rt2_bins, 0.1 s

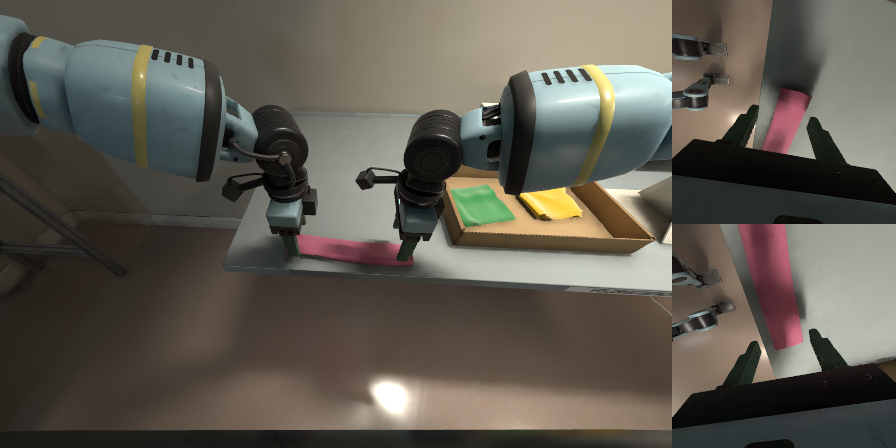R 503 -129 65, 4 0 -100, 100 -6 4, 68. L 514 77 66, 3 0 -100, 100 -7 3, 68. Base. Head 0 49. Camera 214 0 439, 66 0 -75, 0 -100 0

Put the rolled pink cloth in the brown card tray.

0 126 128 127 127 123 128 97 127 128 127 128 123 128 98 128 128 128 128 128
